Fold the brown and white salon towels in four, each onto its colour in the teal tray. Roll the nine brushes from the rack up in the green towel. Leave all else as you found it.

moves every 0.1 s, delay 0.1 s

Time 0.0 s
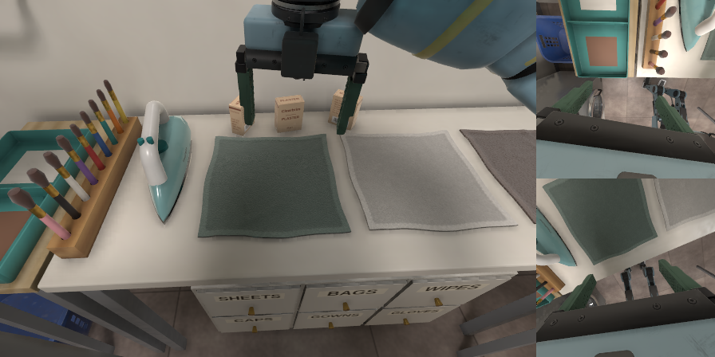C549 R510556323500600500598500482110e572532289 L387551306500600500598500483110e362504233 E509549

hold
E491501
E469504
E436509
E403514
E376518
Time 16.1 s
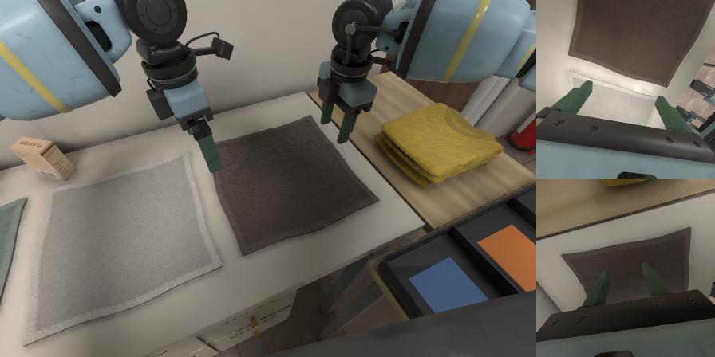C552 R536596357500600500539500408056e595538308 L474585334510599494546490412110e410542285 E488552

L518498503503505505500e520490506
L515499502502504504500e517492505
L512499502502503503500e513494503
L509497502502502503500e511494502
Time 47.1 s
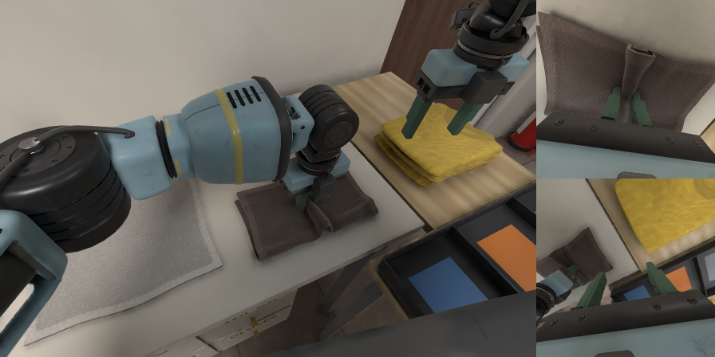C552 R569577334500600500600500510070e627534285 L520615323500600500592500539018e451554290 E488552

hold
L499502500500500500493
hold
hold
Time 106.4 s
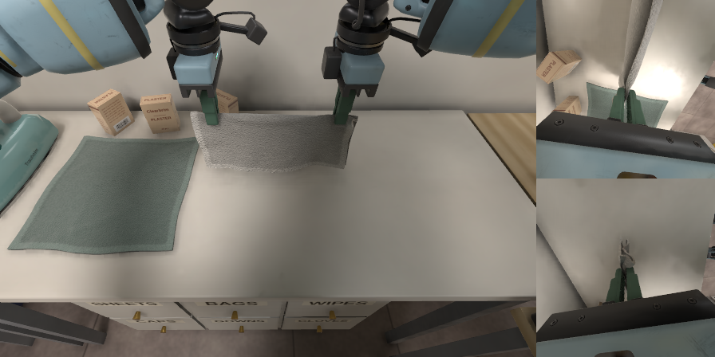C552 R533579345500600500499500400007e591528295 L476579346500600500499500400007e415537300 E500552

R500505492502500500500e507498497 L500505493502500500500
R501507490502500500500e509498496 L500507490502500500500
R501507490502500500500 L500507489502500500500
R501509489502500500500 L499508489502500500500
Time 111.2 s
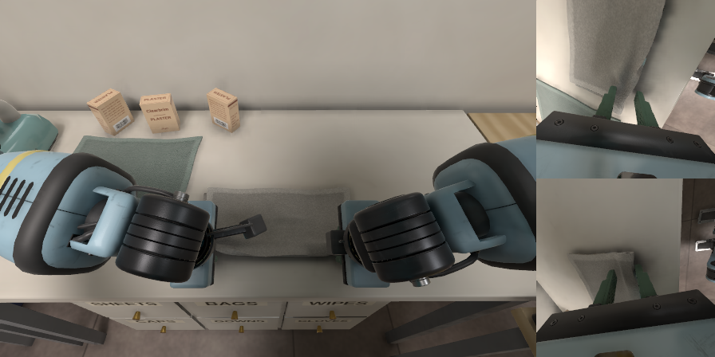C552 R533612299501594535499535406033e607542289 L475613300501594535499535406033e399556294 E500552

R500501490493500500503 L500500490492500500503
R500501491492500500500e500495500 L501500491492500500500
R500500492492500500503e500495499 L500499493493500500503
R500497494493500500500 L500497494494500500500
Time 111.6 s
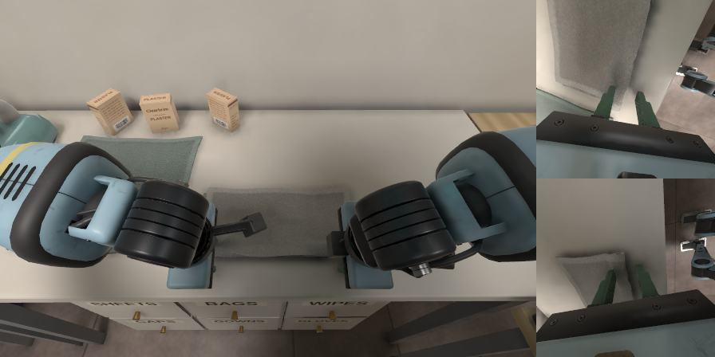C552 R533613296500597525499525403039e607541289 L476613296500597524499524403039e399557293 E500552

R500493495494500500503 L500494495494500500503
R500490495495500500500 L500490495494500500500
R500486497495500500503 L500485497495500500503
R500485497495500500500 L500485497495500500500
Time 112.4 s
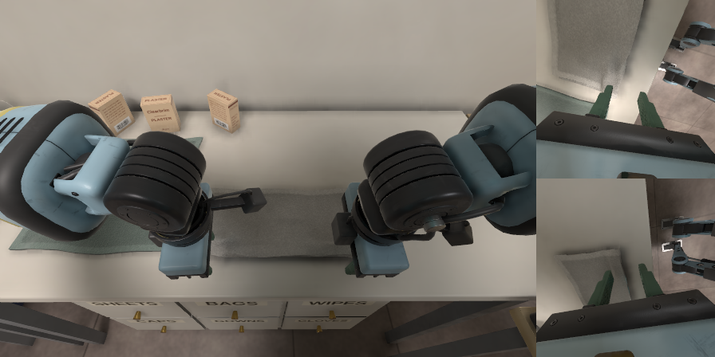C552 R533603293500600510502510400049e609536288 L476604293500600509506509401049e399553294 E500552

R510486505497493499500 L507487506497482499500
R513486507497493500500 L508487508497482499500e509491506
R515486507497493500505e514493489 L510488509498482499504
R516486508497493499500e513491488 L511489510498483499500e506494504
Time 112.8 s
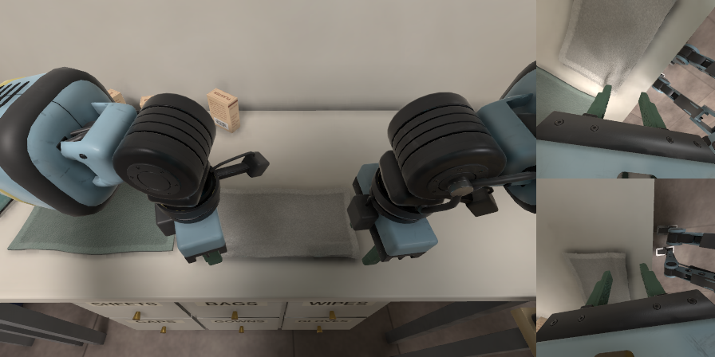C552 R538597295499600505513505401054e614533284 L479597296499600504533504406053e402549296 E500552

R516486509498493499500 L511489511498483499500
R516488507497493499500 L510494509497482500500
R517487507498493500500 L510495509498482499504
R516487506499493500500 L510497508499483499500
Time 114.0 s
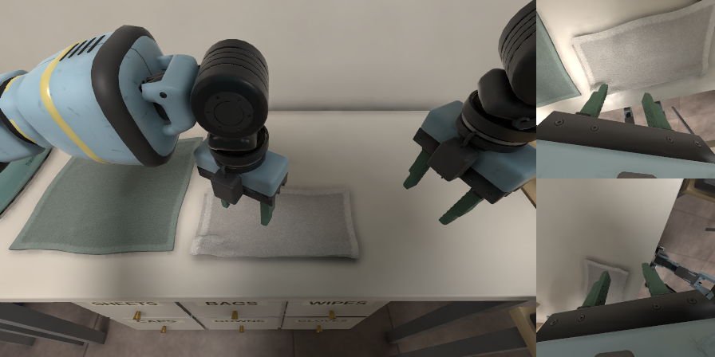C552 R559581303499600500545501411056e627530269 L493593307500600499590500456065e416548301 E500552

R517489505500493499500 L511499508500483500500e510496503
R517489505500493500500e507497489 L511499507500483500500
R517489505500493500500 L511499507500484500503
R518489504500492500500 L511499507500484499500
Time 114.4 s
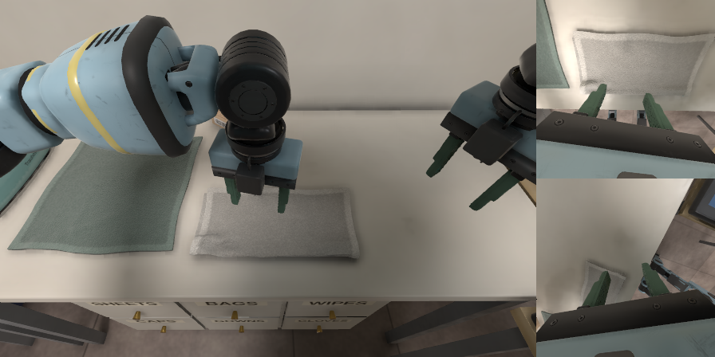C552 R566576305500600500554500416056e631529264 L497592310500600500598500481068e421546302 E500552

R517491503500493500500 L511500506500484499500
R510494502500496500500 L507501504500490500500
R503498501
hold
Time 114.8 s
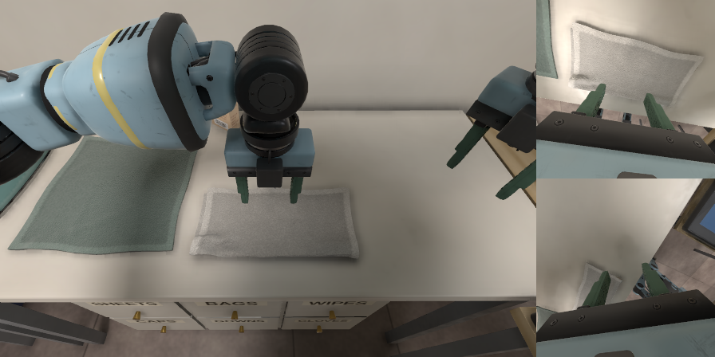C552 R572572306500600500561500421056e633529261 L501592312500600499600500499068e425546303 E500552

hold
L502511502
L505522504
L507527504
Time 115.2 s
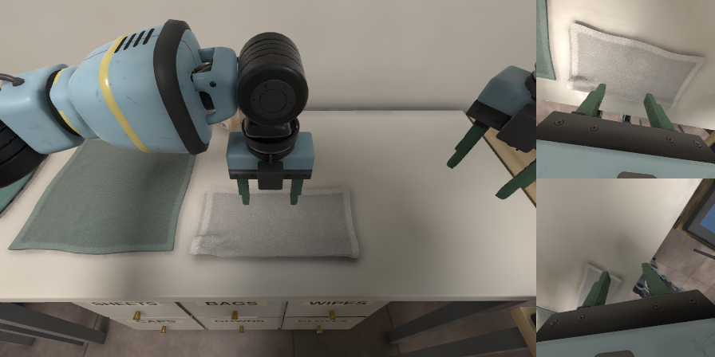C552 R572572306500600500561500421056e633529261 L502596313500600500600500499068e425547303 E500552

L506525504
L505522503
L505520503
L503517502
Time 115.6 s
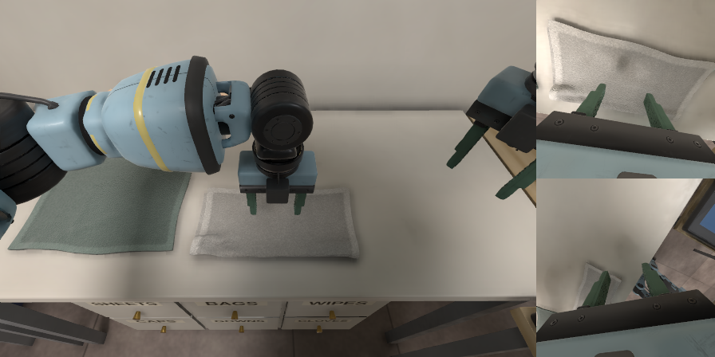C552 R572572306500600500561500421056e633529261 L504606314500600499600500499068e428553302 E500552

L502515501e501504500
L501512500
L500510500
L500509500
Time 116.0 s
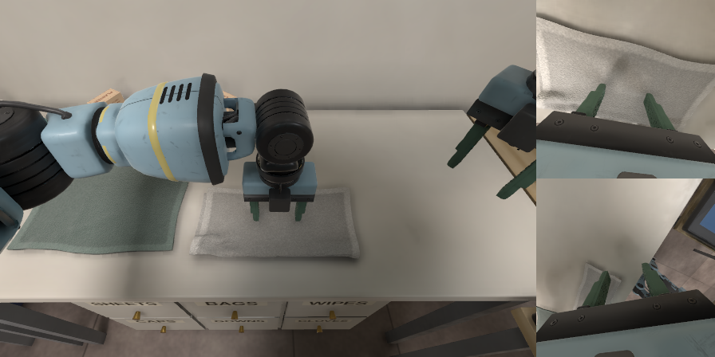C552 R572572306500600500561500421056e633529261 L505612314500600499600500499068e429555302 E500552

L500509501
L500508500
L500506500
L500505500
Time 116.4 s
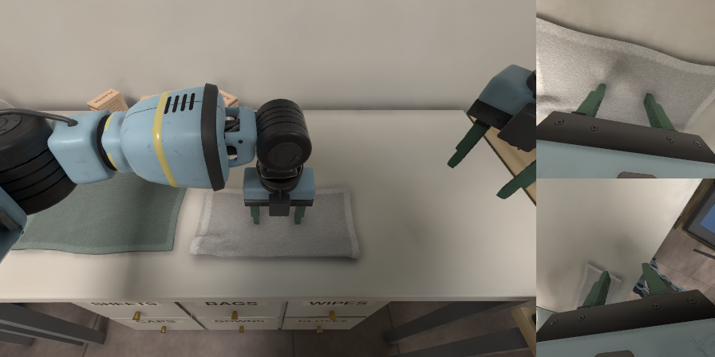C552 R572572306500600500561500421056e633529261 L505615315500600500600500499068e429557302 E500552

L500505500
hold
hold
L500504500500500500494
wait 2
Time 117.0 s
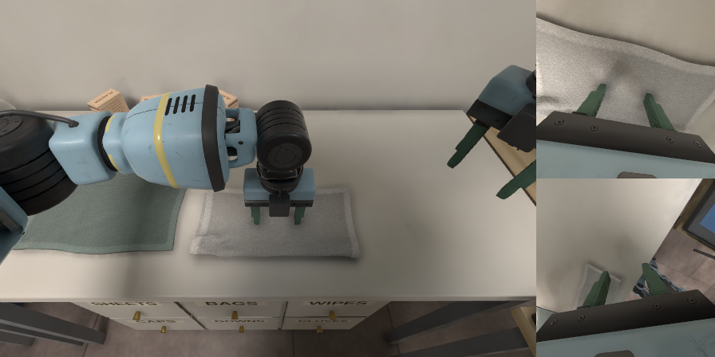C552 R572572306500600500561500421056e633529261 L505615315500600500600500499062e429558302 E500552

hold
L500504500500500500493
hold
hold
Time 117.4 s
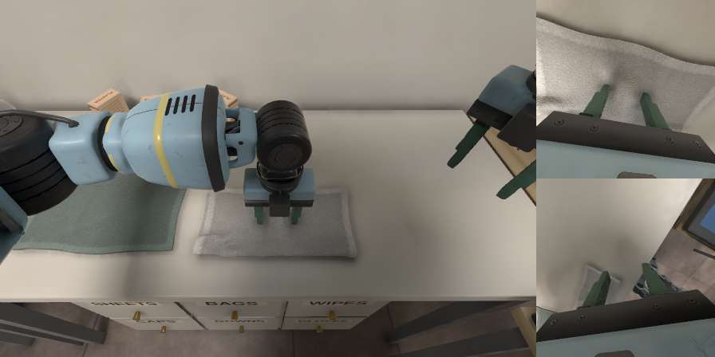C552 R572572306500600500561500421056e633529261 L505615315500600500600500499055e429558302 E500552

hold
L500504500500500500494
hold
hold
hold
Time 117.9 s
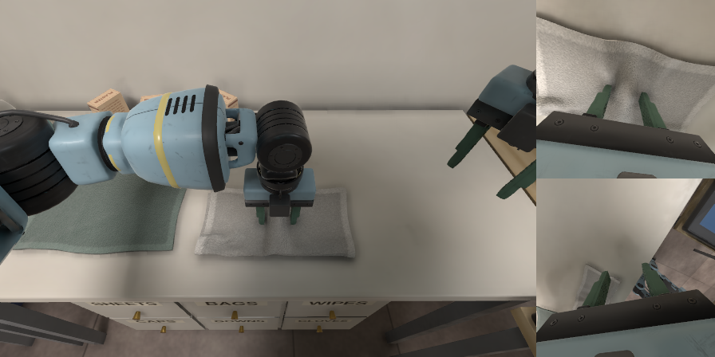C552 R572572306500600500561500421056e633529261 L505615315500600500600500499049e429558302 E500552

L499504500500500500493
hold
hold
hold
L500504500499500501494
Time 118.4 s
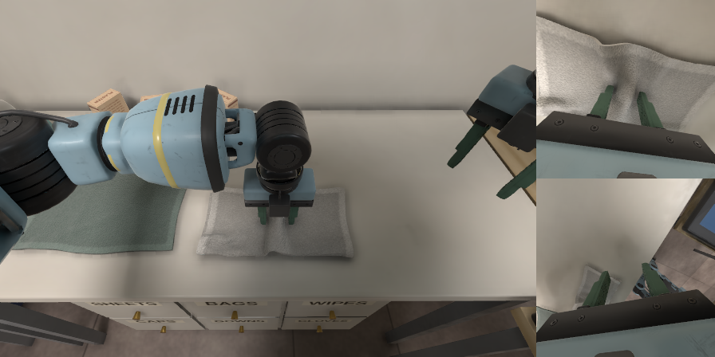C552 R572572306500600500561500421056e633529261 L505615315501600500600499499043e429558302 E500552

hold
L499504499500500500500
hold
L500504500500500500493
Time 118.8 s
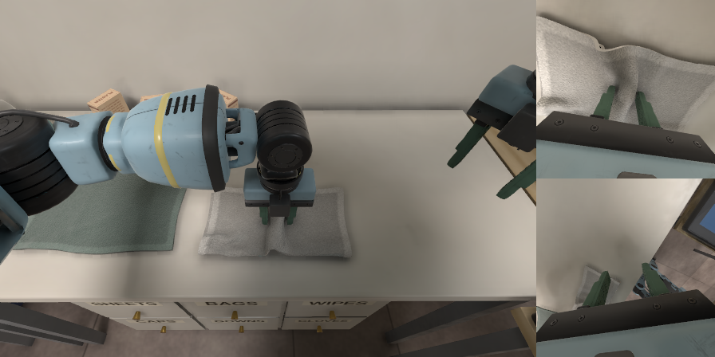C552 R572572306500600500561500421056e633529261 L505615315500600500600500499037e429558302 E500552

hold
hold
hold
L499504500500500500494
hold
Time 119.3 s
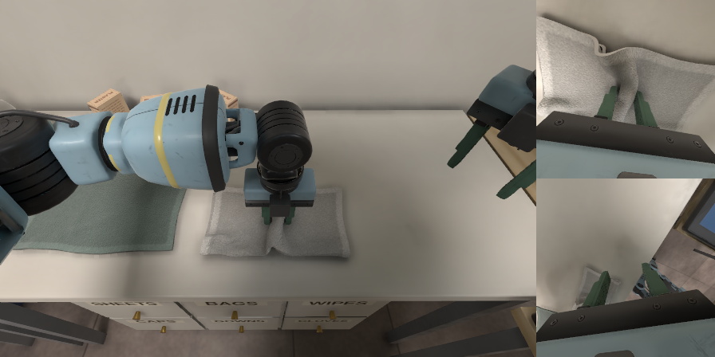C552 R572572306500600500561500421056e633529261 L505615315500600500600500499030e429558302 E500552

hold
hold
L499504500499500501493
hold
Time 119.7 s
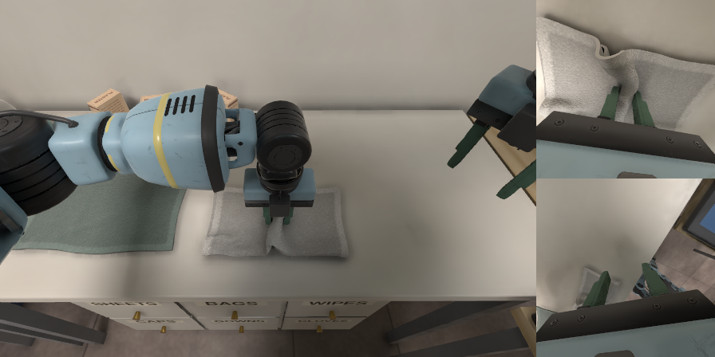C552 R572572306500600500561500421056e633529261 L505615315500600500600500499019e429558302 E500552

L500504499500500500500
hold
L499504500500500500493
hold
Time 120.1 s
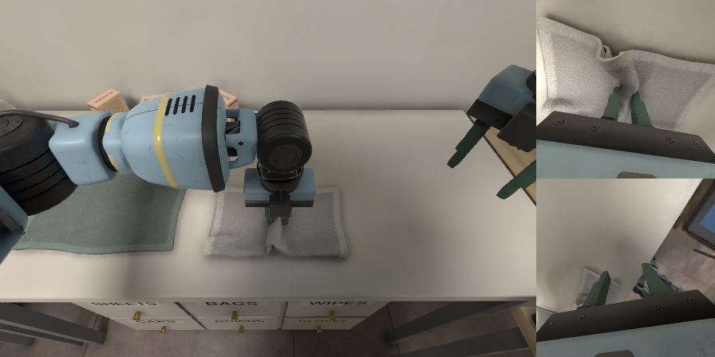C552 R572572306500600500561500421056e633529261 L505615315500600500600500499014e429558302 E500552

hold
hold
L500504500500500500494
hold
hold
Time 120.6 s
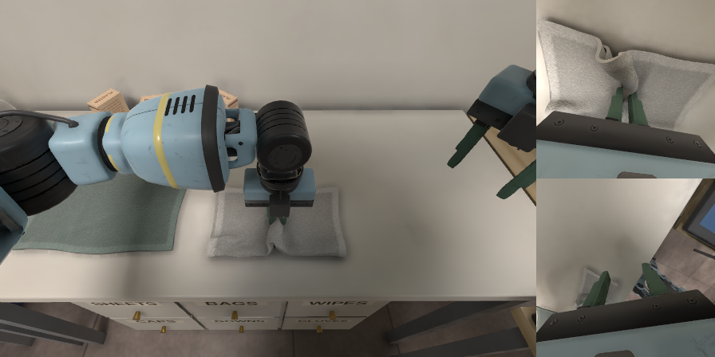C552 R572572306500600500561500421056e633529261 L505615315500600501600500499011e429558302 E500552

hold
L499504500499500500495
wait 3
L499499500
L499494500
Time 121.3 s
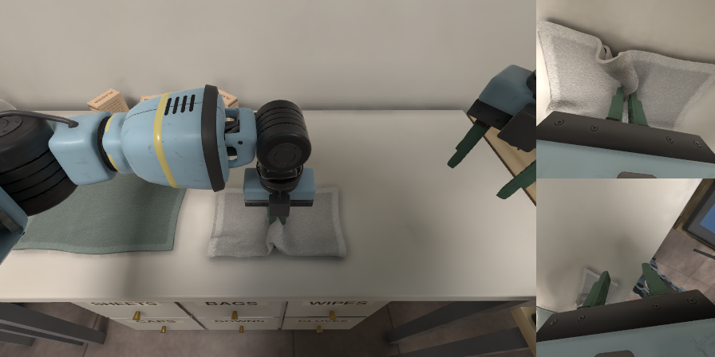C552 R572572306500600500561500421056e633529261 L505615315501600500600499499010e429558302 E500552

L500491500
L500488499
L500487499
L500487500
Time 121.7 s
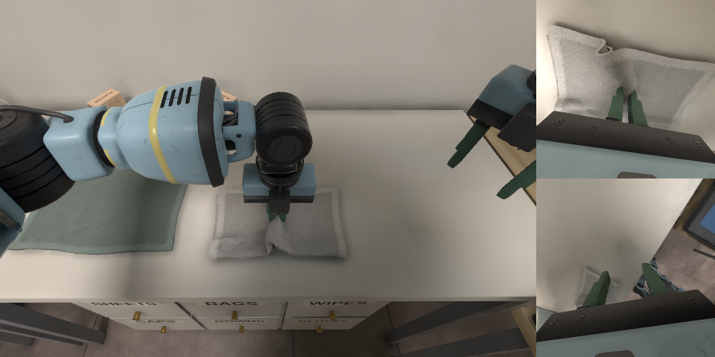C552 R572572306500600500561500421056e633529261 L505612315500600500600500499010e429556302 E500552

L500487500
L500486500
L500486500
L500486500
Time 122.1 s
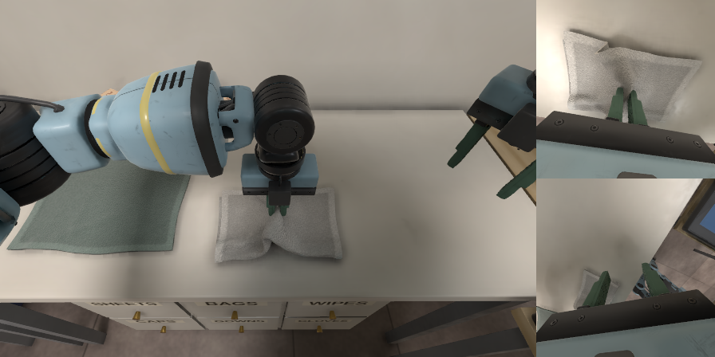C552 R572572306500600500561500421056e633529261 L505606315501600500600499499010e428553302 E500552

L500486500e501489501
L500486500
L500485500
L500485500
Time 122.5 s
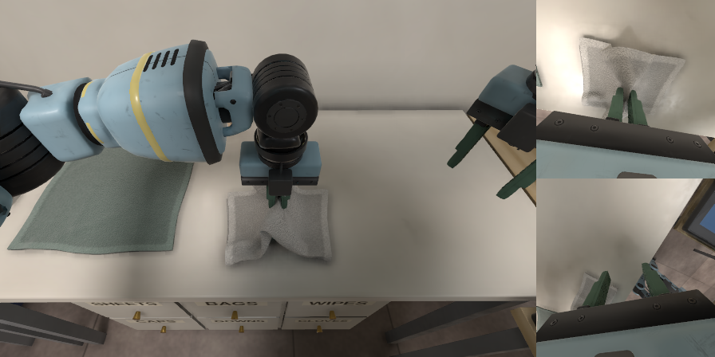C552 R572572306500600500561500421056e633529261 L505600315500600500600500499010e429550303 E500552

L500484500
L499484499
L498483499
L498483499
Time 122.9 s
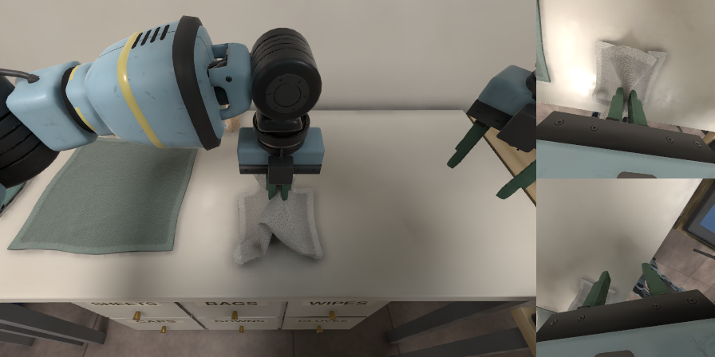C552 R572572306500600500561500421056e633529261 L505593315501600500600499499010e429546303 E500552

L497483498
L496483498
L495482498
L495482497
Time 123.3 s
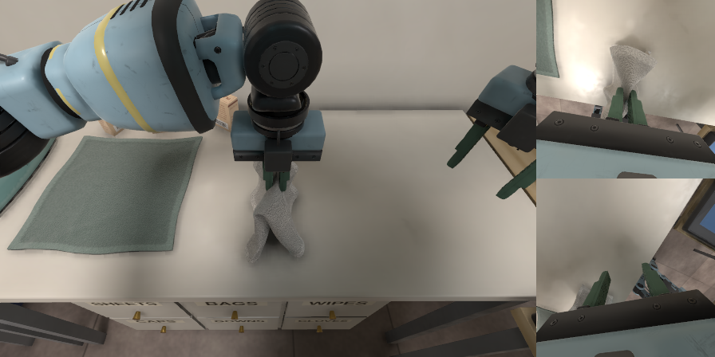C552 R572572306500600500561500421056e633529261 L503585314501600500600499499010e428543303 E500552

L495481497e496486499
L495480498e495479498
L495480497e496476497
L495481497e496481497
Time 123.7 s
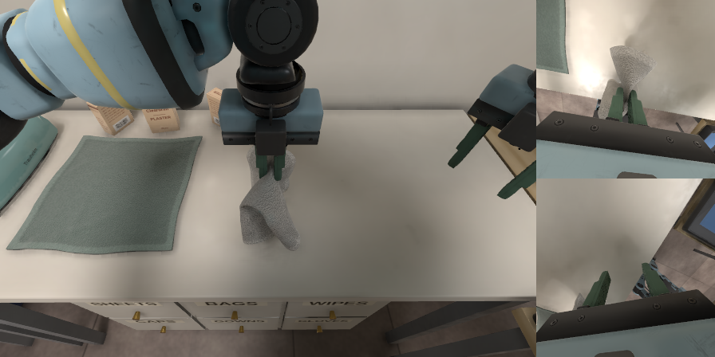C552 R572572306500600500561500421056e633529261 L501577313500600500600500499010e426536302 E500552

L496489498
hold
hold
hold
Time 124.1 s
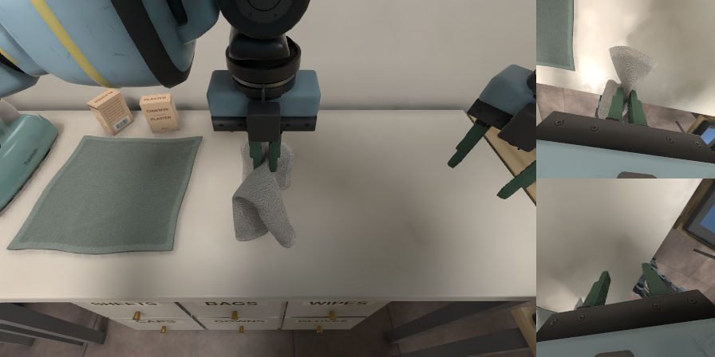C552 R572572306500600500561500421056e633529261 L500572312501600500600499499010e424531301 E500552

hold
hold
hold
hold
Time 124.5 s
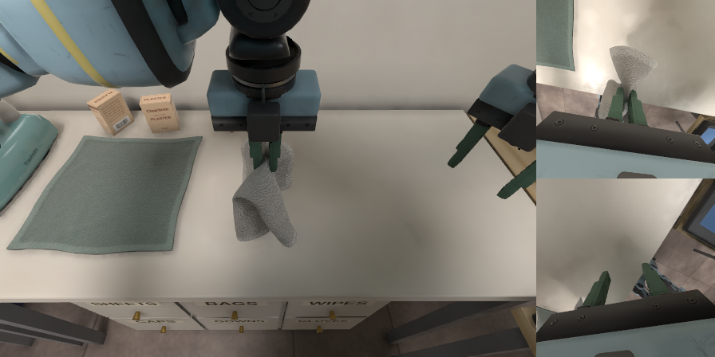C552 R572572306500600500561500421056e633529261 L500572312500600500600500499010e424531301 E500552

hold
hold
hold
hold
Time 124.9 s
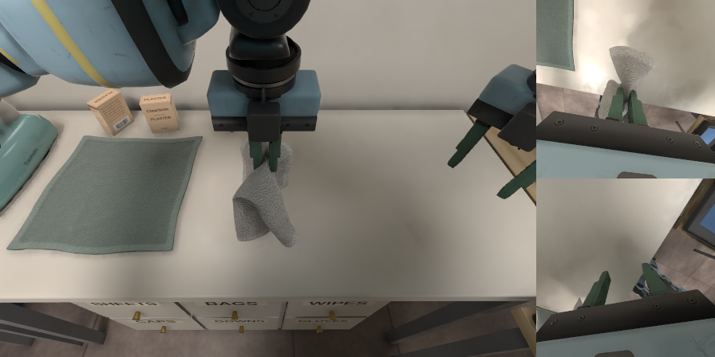C552 R572572306500600500561500421056e633529261 L500572312500600500600500499010e424531301 E500552

hold
hold
hold
hold
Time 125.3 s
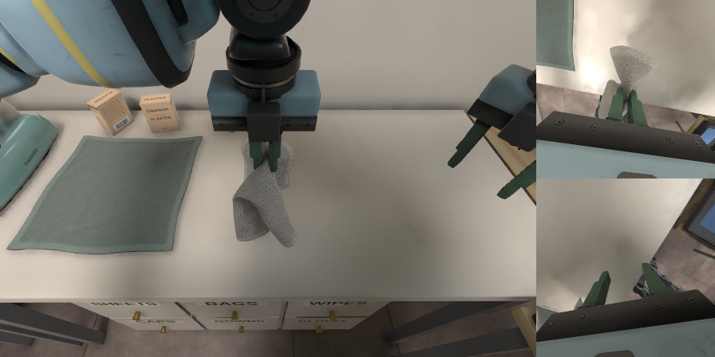C552 R572572306500600500561500421056e633529261 L500572312500600500600500499010e424531301 E500552

hold
hold
hold
hold
L502500512500508500500
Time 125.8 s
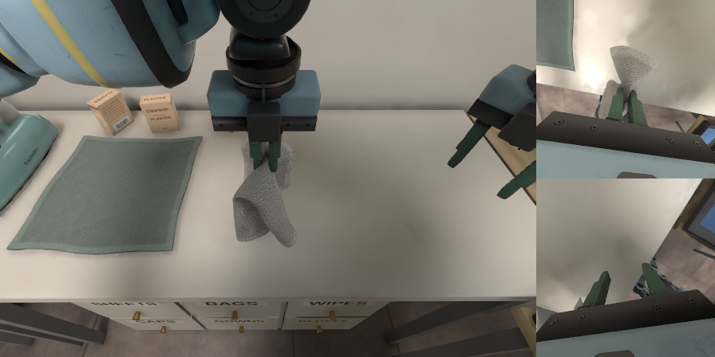C552 R572572306500600500561500421056e633529261 L500572312500600500600500499010e424531301 E500552

L504500524500516500500
L504501528500518500500
L504501526501519500500
L504500524501520500500
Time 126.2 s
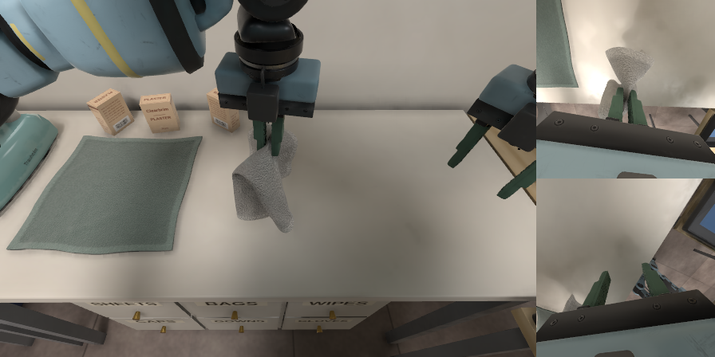C552 R572572306500600500561500421056e633529261 L501572321500600499597500477009e427532302 E500552

L504500522501520500500
L503501520500519500500
L503501519500519500500
L503501517501520500500e509497500
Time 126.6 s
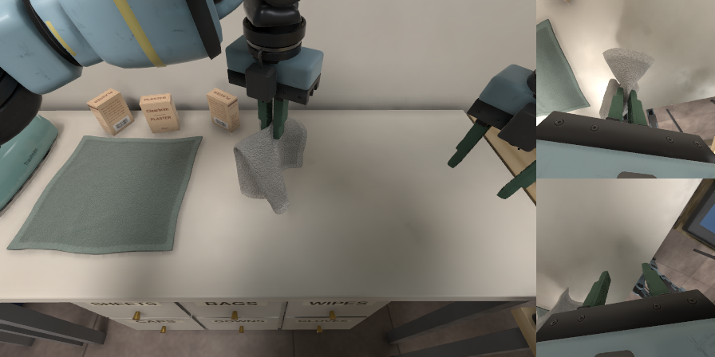C552 R572572306500600500561500421056e633529261 L503572331500600499587499451009e432533303 E500552

L503501516501520500500
L503501514500519500500
L502502513500519500500
L502501512501520500500
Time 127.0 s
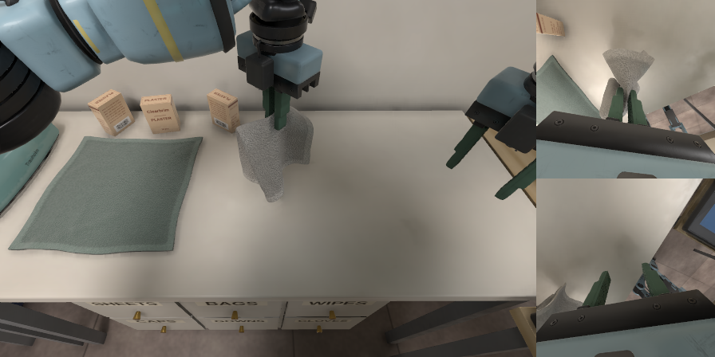C552 R572573306500600500561500421056e633529261 L504574338500600499570500428009e436533303 E500552

L502502510500520500500
L502502509500519500500
L502502508500519500500
L502502506501520500500
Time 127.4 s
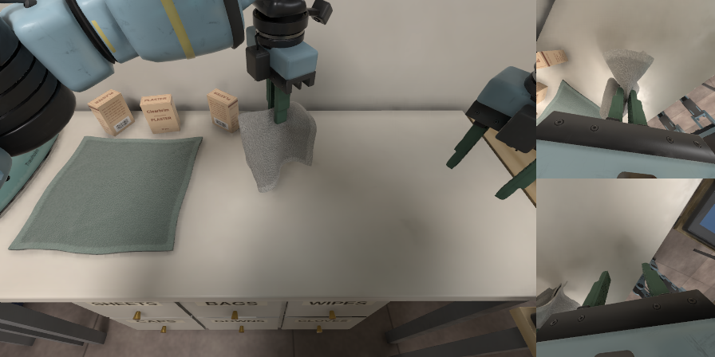C552 R572573306500600500561500421056e633529261 L505574342500600500547500412009e440534303 E500552

L501503505501520500500
L501503504500520500500
L501503504500519500500e503498500
L500502502500519500500
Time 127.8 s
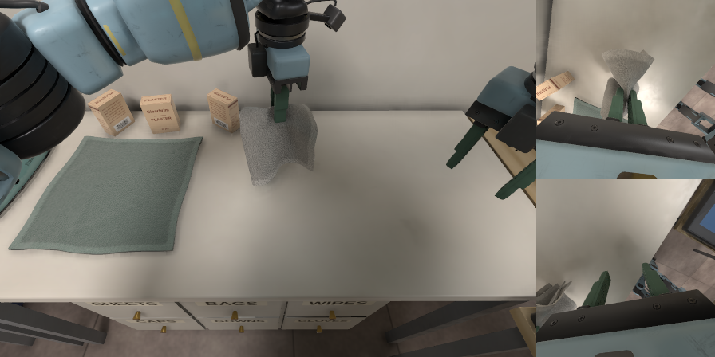C552 R572572306500600500561500421056e633529261 L506576344500600500519500402009e442535303 E500552

L500502500500518500500
R500499500 L500503499501512500500
L500507497502505500500
L500510495502501500500
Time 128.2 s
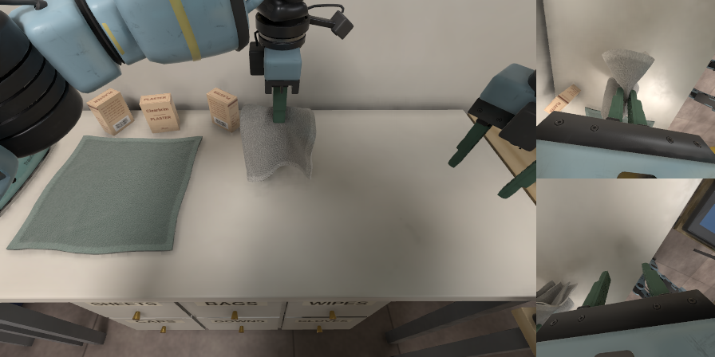C552 R572572306500600500561500421056e633529261 L506576344500600501499501400009e442534303 E500552

L500512493502500500500
L500513492502500500500
L500513490503500500500
L500513489504501500500
